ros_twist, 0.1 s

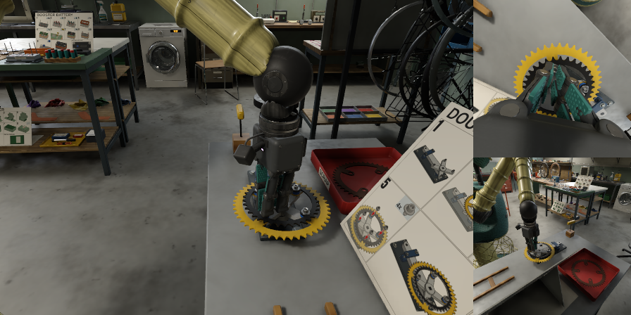R 494 -529 967, 1 1 -100, 57 82 1, 8. Base. Camera 75 -714 1312, 74 47 -48, 53 -85 0

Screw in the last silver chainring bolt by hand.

twist: {linear: {x: -0.022, y: -0.016, z: -0.001}, angular: {x: 0.02, y: 0.03, z: -1.79}}
gripper: {position: 0.007}
cmd_vel: {linear: {x: 0.000, y: 0.000}, angular: {z: 0.00}}
